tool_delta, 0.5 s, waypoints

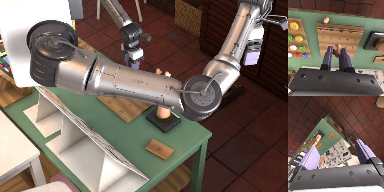R 290 791 1013, 0 100 0, 14 0 -99, 94. L -67 1193 1426, 1 100 0, 60 -1 -80, 21. Camera 1350, -1 69 72, 100 2 0

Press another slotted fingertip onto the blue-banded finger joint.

R500500500 L498590412499499574479
